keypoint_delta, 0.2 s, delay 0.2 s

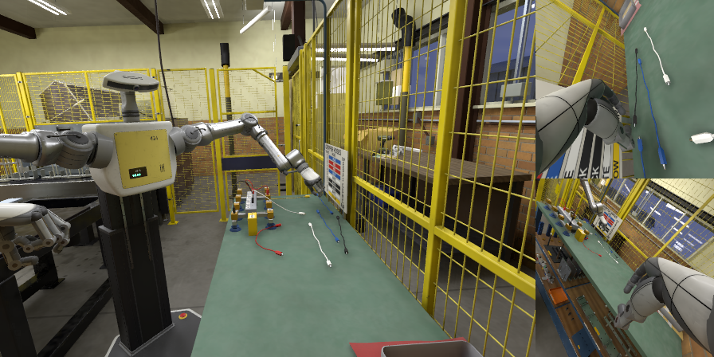R -430 241 468, 25 96 16, 81 -30 50, 12, tips 16 31 122, 18 71 124, 7 47 80, -11 43 72. L 239 403 1331, 38 92 9, -37 6 93, 12, tips 16 -31 122, 18 -71 123, 7 -47 80, -11 -43 71. Base. Camera 1369, -1 22 98, 100 4 0

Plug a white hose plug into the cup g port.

R500500500504499502497502498t500500500i500500500m500500500r500501499 L445528528508499500497502488t500501500i500501500m500500500r500500500 B500500500
